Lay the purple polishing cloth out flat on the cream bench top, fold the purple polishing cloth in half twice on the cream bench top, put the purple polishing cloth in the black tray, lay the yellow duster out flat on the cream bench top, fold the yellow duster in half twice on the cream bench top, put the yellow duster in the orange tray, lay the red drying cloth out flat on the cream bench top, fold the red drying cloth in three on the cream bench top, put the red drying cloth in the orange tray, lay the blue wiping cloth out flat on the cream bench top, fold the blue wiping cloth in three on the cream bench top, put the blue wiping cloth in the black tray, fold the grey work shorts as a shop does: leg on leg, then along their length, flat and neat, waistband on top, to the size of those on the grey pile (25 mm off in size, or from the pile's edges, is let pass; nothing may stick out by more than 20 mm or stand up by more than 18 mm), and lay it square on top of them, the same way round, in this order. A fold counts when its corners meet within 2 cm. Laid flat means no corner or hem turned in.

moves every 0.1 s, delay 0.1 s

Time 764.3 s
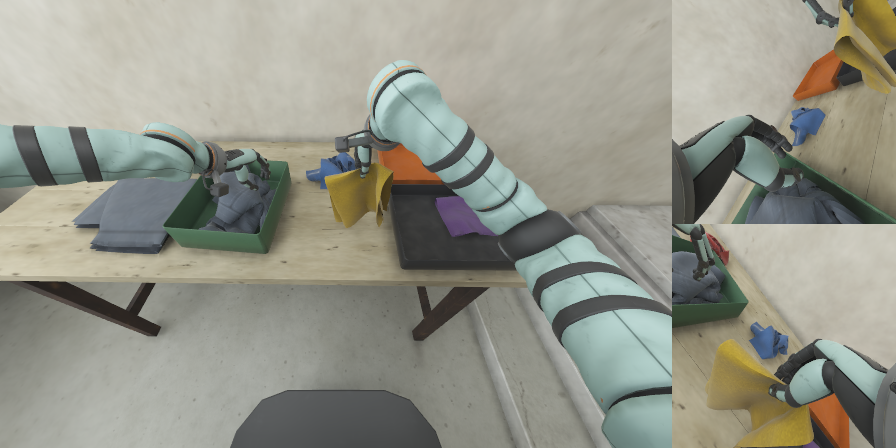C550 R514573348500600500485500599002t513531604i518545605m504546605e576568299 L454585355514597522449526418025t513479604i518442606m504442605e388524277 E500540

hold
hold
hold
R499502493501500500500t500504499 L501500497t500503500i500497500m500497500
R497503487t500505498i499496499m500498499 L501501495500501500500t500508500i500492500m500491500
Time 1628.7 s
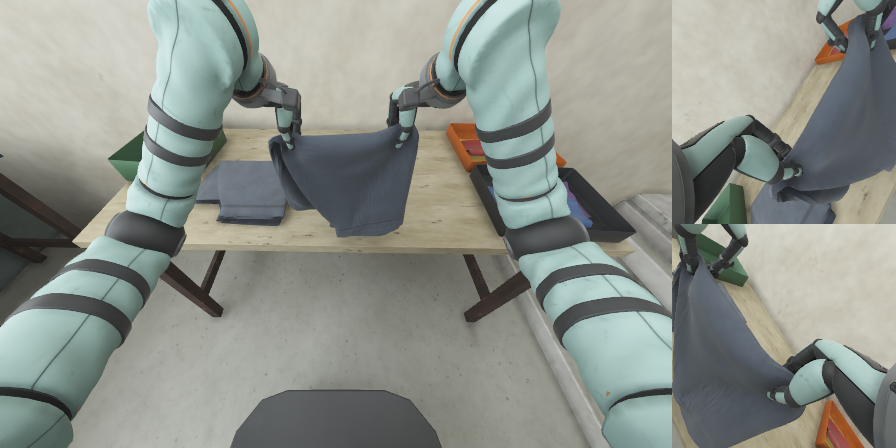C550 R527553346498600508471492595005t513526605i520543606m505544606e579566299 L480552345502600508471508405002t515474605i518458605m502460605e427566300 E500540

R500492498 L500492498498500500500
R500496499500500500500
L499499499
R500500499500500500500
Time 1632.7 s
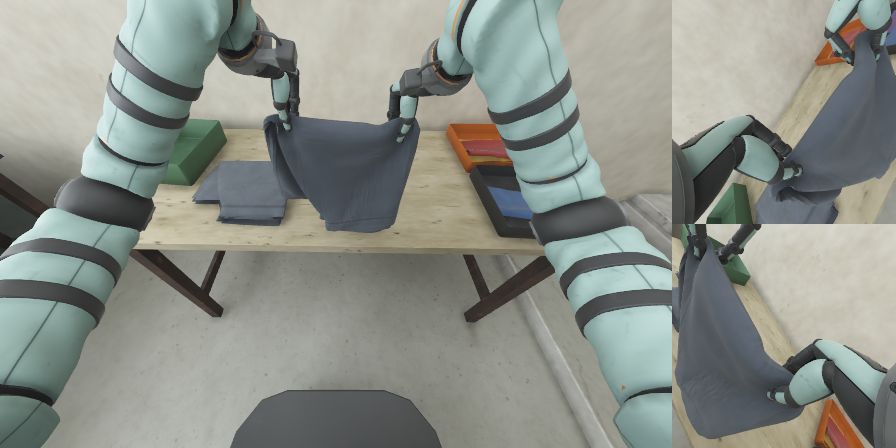C550 R527551345499600505470495595005t513526605i520543606m505545606e583560299 L480544345501600505471505405002t515474605i518458605m502460605e423553301 E500540

hold
hold
hold
B501506500
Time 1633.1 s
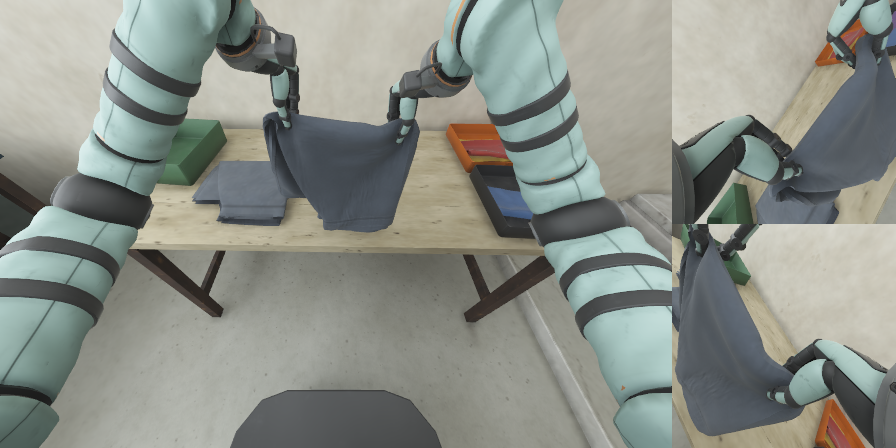C550 R527551345498600505470495595005t513526605i520543606m505545606e583560299 L480543345501600505471505405002t515474605i518458605m502460605e423553301 E500540

B503516500
B505527500
B507538501
B508547501
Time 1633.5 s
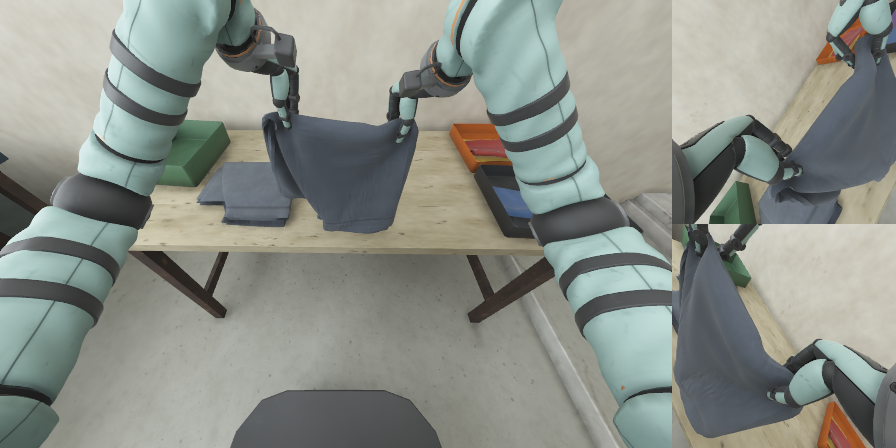C550 R526551345498600505470495595005t513526605i520543606m505545606e581560299 L480543345501600505471505405002t515474605i518458605m502460605e421553302 E500540

L497500499 B509553500
B511559500
B512562501
B511563501
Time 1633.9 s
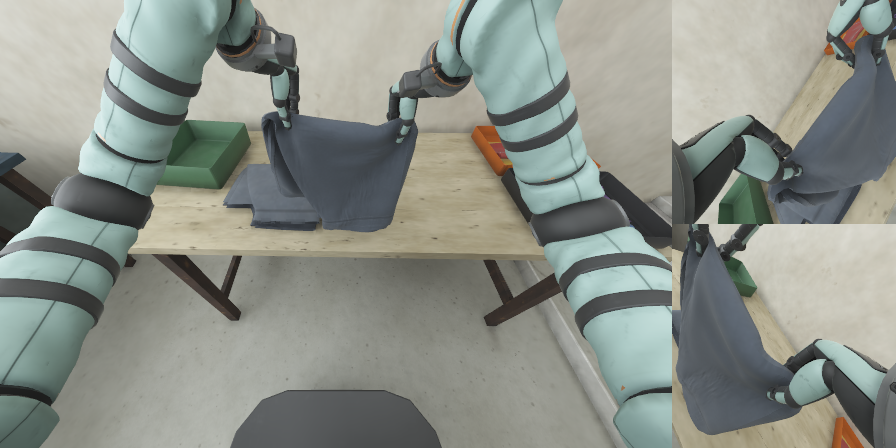C550 R527551345498600505470495595005t513526605i520543606m505545606e582560300 L480543346501600505471505405002t515474605i518458605m502460605e423553302 E500540

B511562501
B511559501
B509554501
B508546500
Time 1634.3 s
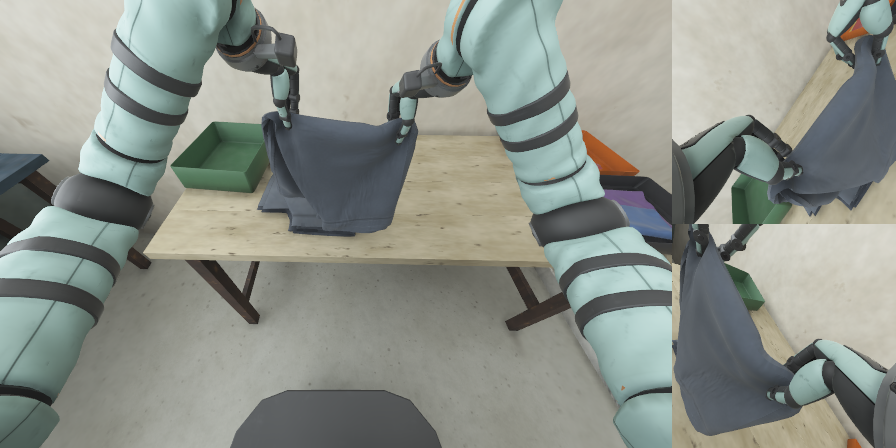C550 R527551345499600505470495595005t513526605i520543606m505545606e584560299 L480543345501600505471505405002t515474605i518458605m502460605e424553301 E500540

B507537500
B505528500
B503516500
hold
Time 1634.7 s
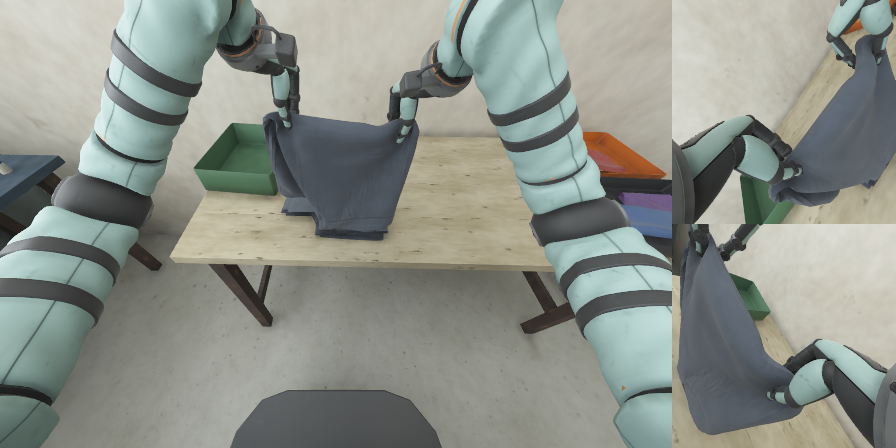C550 R527551345499600505470495595005t513526605i520543606m505545606e584560299 L481543345501600505471505405002t515474605i518458605m502460605e424553301 E500540

hold
hold
hold
hold
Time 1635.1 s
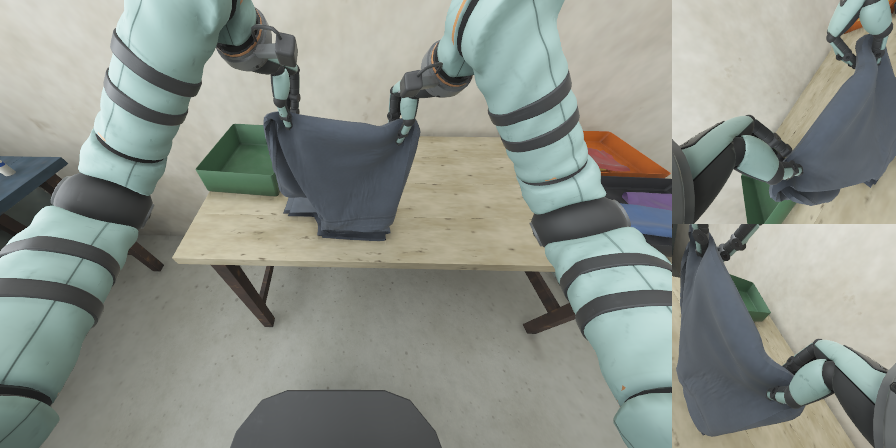C550 R527551345498600505470495595005t513526605i520543606m505545606e583560299 L480543345501600505471505405002t515474605i518458605m502460605e423553301 E500540

hold
hold
L501500498
hold
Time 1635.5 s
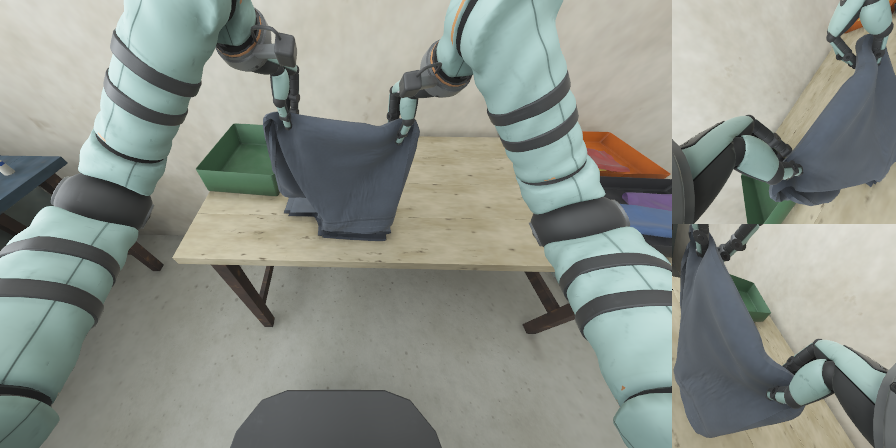C550 R527551345498600505470495595005t513526605i520543606m505545606e583560299 L480543345501600505471505405002t515474605i518458605m502460605e423553301 E500540

hold
hold
hold
hold
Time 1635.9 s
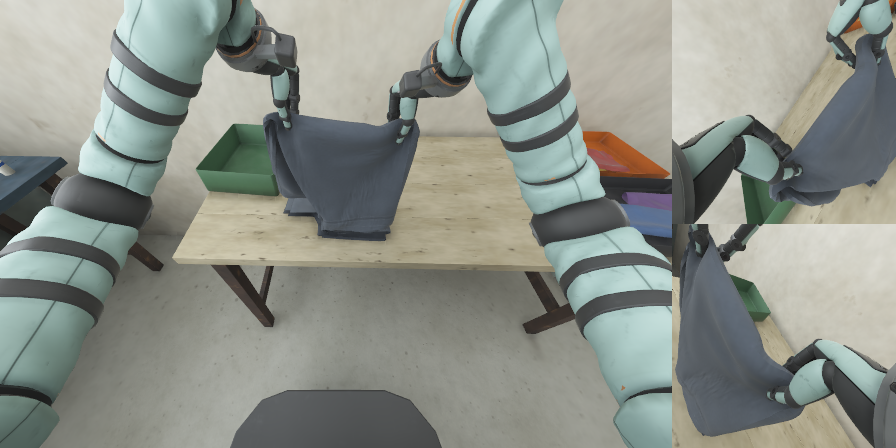C550 R527551345498600505470495595005t513526605i520543606m505545606e583560299 L480543345501600505471505405002t515474605i518458605m502460605e423553301 E500540

hold
hold
hold
hold
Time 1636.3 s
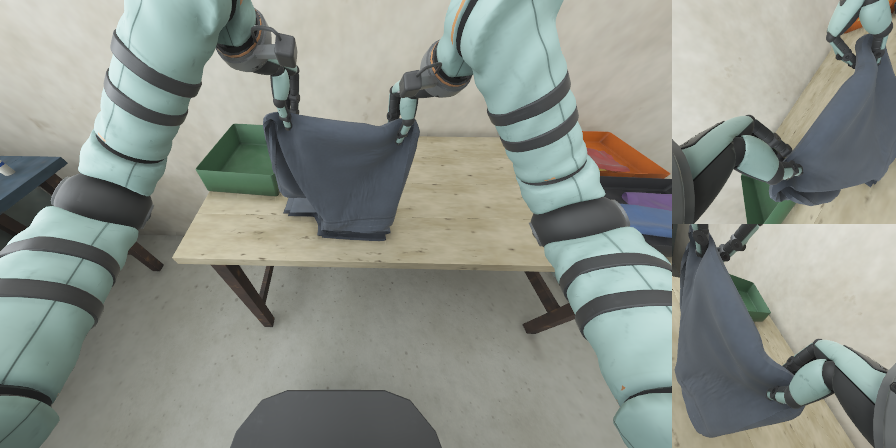C550 R527551345498600505470495595005t513526605i520543606m505545606e583560299 L480543345501600505471505405002t515474605i518458605m502460605e423553301 E500540

hold
hold
hold
hold
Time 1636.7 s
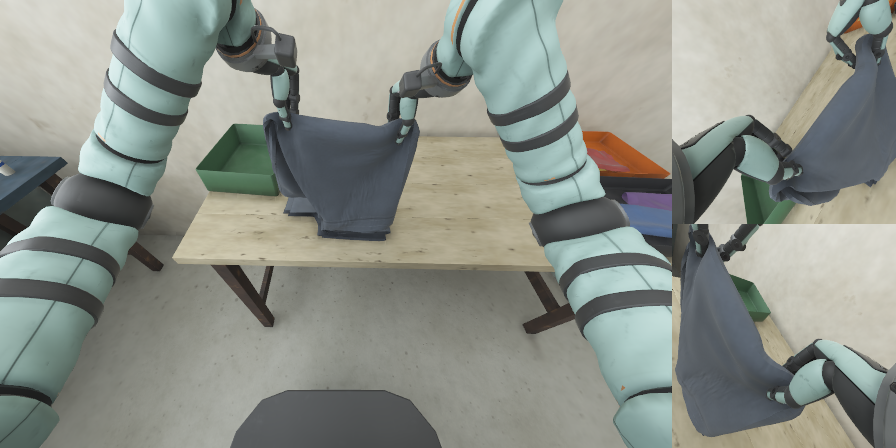C550 R527551345498600505470495595005t513526605i520543606m505545606e583560299 L480543345501600505471505405002t515474605i518458605m502460605e423553301 E500540

hold
hold
hold
hold
hold
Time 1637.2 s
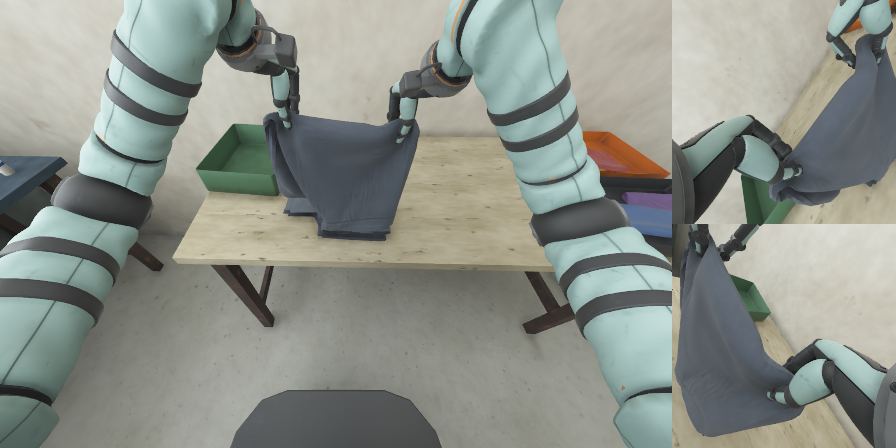C550 R527551345498600505470495595005t513526605i520543606m505545606e583560299 L480543345501600505471505405002t515474605i518458605m502460605e423553301 E500540

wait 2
R500502499 L500502498
R500505499499501499500 L499504498499499500500e496497499
R500508499498502499500 L499507499498499501500
R501509499497502499500 L500509499497499501500e495497499
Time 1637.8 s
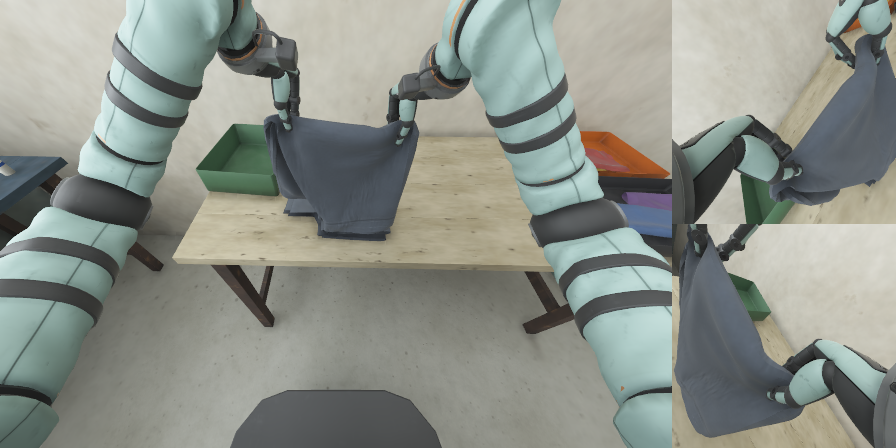C550 R527552345499600504471496596005t513526605i520543606m505545606e583560299 L480544345501600504471504404002t515474605i518458605m502460605e422553301 E500540

R501511499497502499500 L500510500497498500500
R501510499497502498500 L500509500498498500500
R500510500 L500510500498499501500
R500510501498500499500 L501510501497500501500
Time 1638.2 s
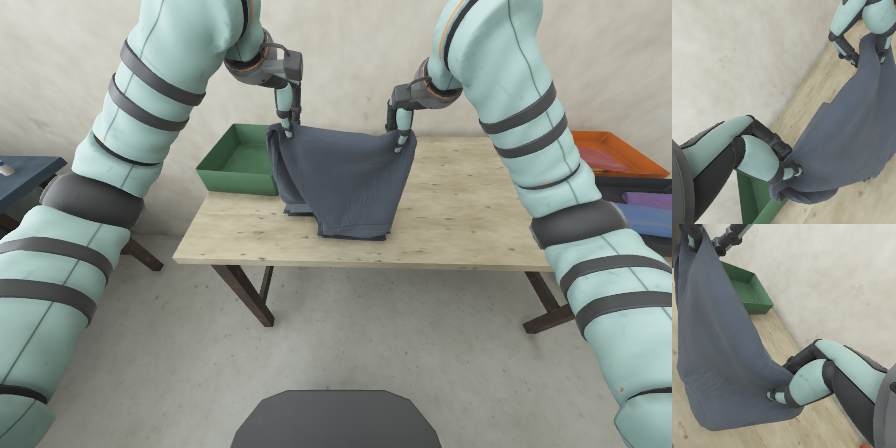C550 R527556345501600499474501597005t513526605i520543606m505545606e584561299 L480549345500600501474500404002t515474605i518458605m502460605e421553301 E500540

R500510502497500499500 L500510503497500500500
R500510502497500499500 L500510503497500500500
R500509503497500499500 L499509504497500501500
R500509503 L499508505498500501500
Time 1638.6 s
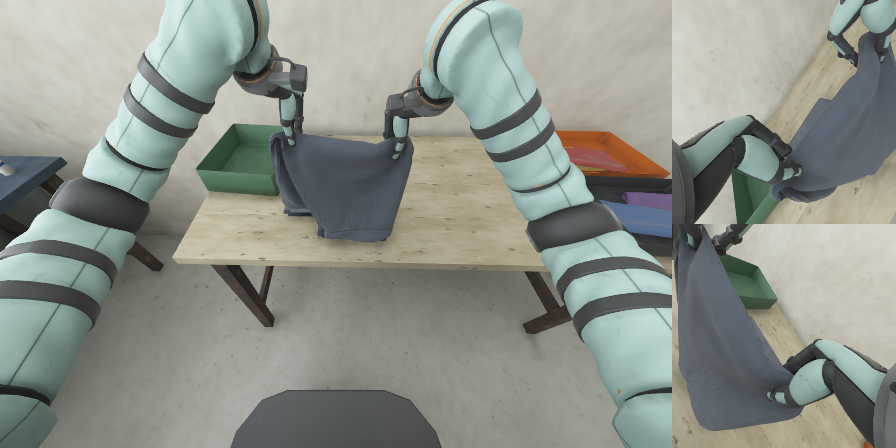C550 R527561347502600495474505597005t513526605i520543606m505545606e583563298 L481553347499600496474496404002t514474605i518458605m502460605e422555301 E500540

R500508504498500499500e493507501 L499508505498500501500
R500508505498500499500 L499508505498500501500
R500508506498500499500 L499507505498500501500
R500508506498500499500 L500507506498500500500
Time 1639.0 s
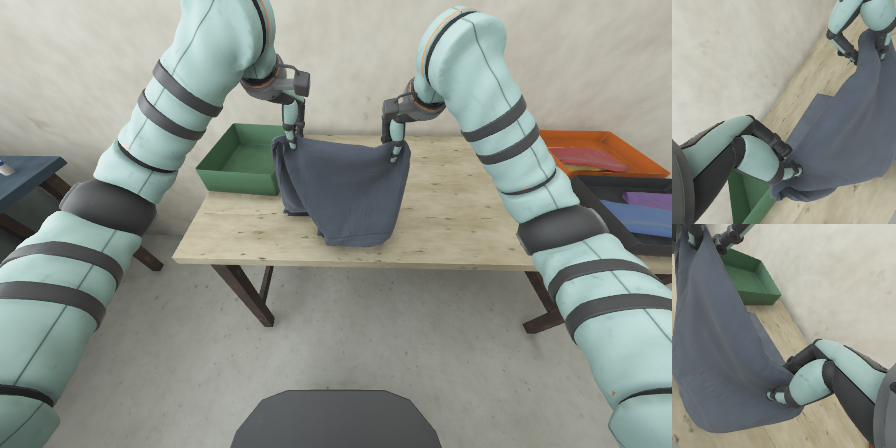C550 R527564349503600492474509596005t513526605i520543606m505545606e581565299 L480557350498600492474492404002t515474605i518458605m502460605e423556301 E500540

R500508505498500500500 L500508506498500500500
R501507505498500500500 L500508506
R501507505499500499500 L500508506499500501500
R500507505499500499500 L500507506498500501500e509504501
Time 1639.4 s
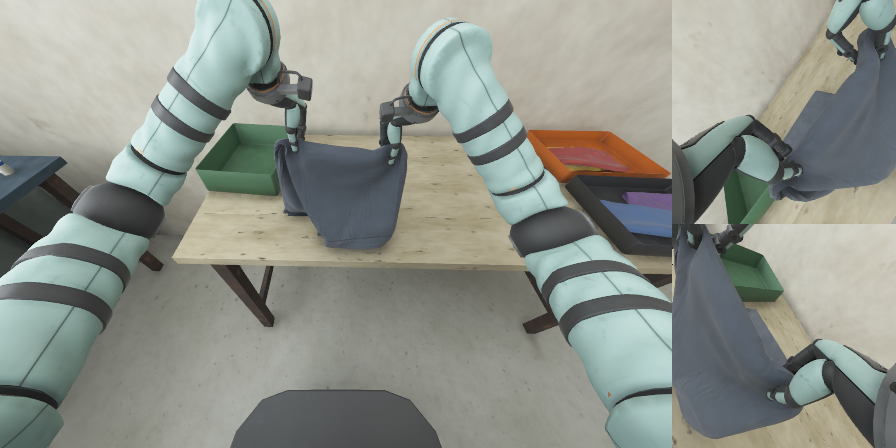C550 R527568352503599488475512596005t513526605i520543606m505544606e579566299 L480560353497599489474489404002t515474605i518458605m502460605e425558301 E500540

R500508506499500499500 L500506506
R500508506499500499500 L500507506499500500500
R500507506499500499500 L499507506499500501500
R500507506498500499500 L500506506499500501500
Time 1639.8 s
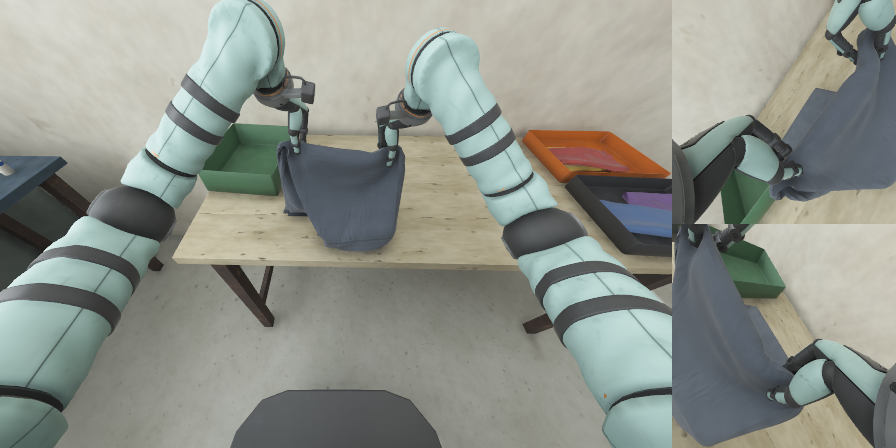C550 R527571355504599486475515596005t513526605i520543606m505544606e577567299 L480563356497599487474486404002t515474605i518458605m502460605e428560301 E500540

R500507506 L500506507499500500500
R500507505499500500500 L500507506498500500500
R500505504 L500506504
R500503502 L500504503
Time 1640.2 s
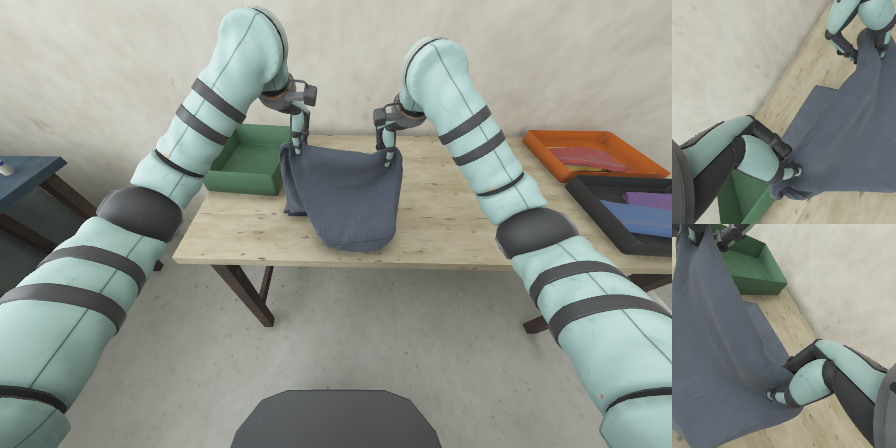C550 R527574358505598483475518595005t513526605i520543606m505544606e574568299 L481566359496599484474483405002t515474605i518458605m502460605e431560302 E500540

R500502500
hold
hold
hold
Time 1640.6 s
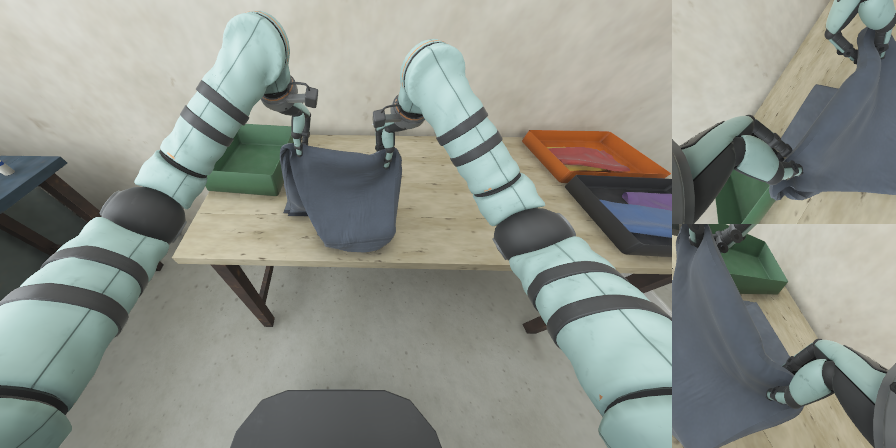C550 R527575359505598483475518595005t513526605i520543606m505544606e574568299 L481567360496599484474483405002t515474605i518458605m502460605e431560302 E500540

hold
hold
R500500498
hold
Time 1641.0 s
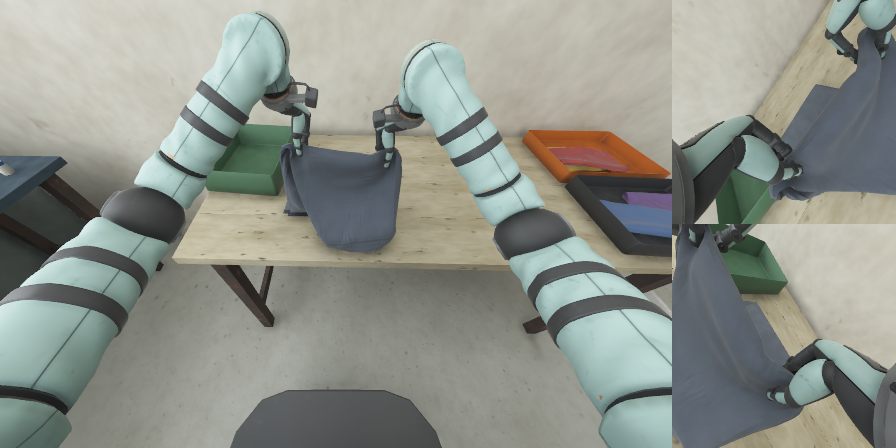C550 R527575359505598483475517595005t513526605i520543606m505544606e574568299 L481568360496599484474483405002t515474605i518458605m502460605e431560302 E500540

hold
hold
hold
hold
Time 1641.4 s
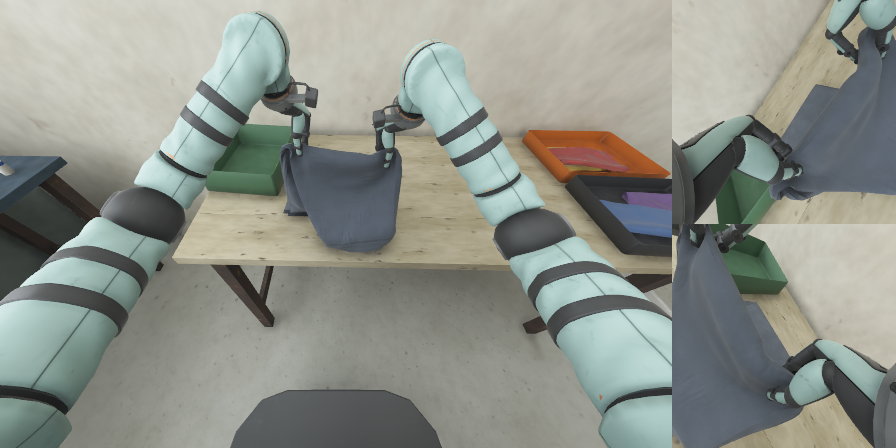C550 R527575359505598483475517595005t513526605i520543606m505544606e574568299 L481567360496599484474483405002t515474605i518458605m502460605e431560302 E500540

hold
hold
hold
hold
